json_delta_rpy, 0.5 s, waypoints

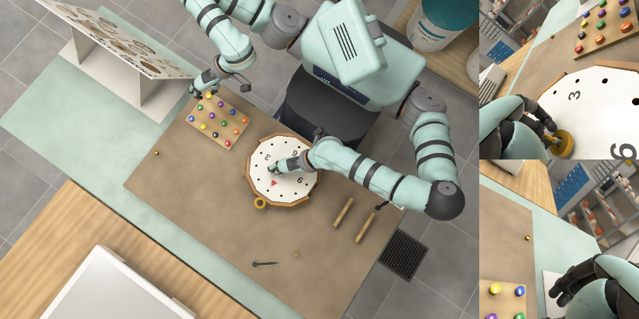R 403 -298 143, 0 0 -100, 76 -65 0, 24, tips 12 21 105, 18 57 105, 3 58 106. L 434 4 43, -1 0 -100, -71 70 1, 25, tips 13 -14 91, 14 -65 91, 5 -36 62. Base. Camera 753 43 1289, -21 -13 -97, -57 82 1

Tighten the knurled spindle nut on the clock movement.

{"right": {"position": {"x": -0.1, "y": -1.1, "z": -0.3}, "rotation": {"roll": 0.3, "pitch": 0.2, "yaw": -0.5}, "thumb": {"thumb_x": 0.1, "thumb_y": 0.1, "thumb_z": 0.0}, "middle": {"middle_x": 0.7, "middle_y": 0.0, "middle_z": 0.2}}, "left": {"position": {"x": -0.4, "y": -1.2, "z": 1.8}, "rotation": {"roll": -0.4, "pitch": -0.5, "yaw": 60.5}, "thumb": {"thumb_x": -0.3, "thumb_y": 0.3, "thumb_z": 0.4}, "index": {"index_x": -0.3, "index_y": -0.5, "index_z": 0.8}, "middle": {"middle_x": 0.0, "middle_y": 0.0, "middle_z": 0.2}}, "base": {"forward": 0.0, "left": -0.1, "turn_left": 0.0}}
